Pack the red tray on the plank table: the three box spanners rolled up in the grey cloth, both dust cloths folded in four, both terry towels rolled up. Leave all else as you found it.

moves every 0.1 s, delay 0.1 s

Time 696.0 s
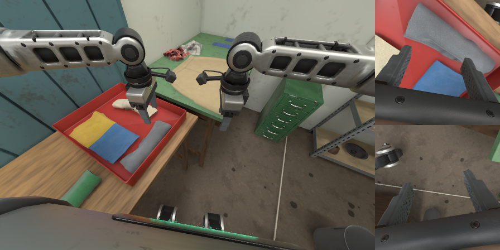C552 R530582319501600500513500599070e593525290 L467582326500600500488500401070e398522298 E508552

L499500500 B500500451
B500500458
B500500465
B500500472
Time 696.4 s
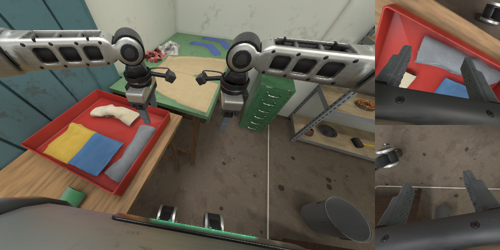C552 R529582319501600500513500599070e593525290 L467582326500600500488500401070e399522299 E508552

B500500480
R499500500 B500500488
R499500500500499500500 L499500500500499500500 B502500495
B511500499
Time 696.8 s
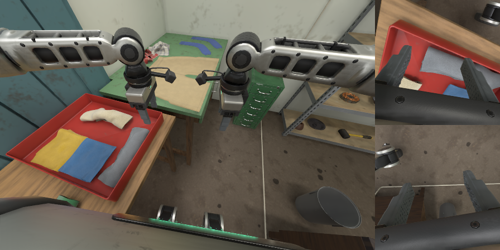C552 R529582319501600500513500599070e594525289 L467582326500600500488500401070e400522300 E508552

B526500501
B540500500
B546500500
B541500499
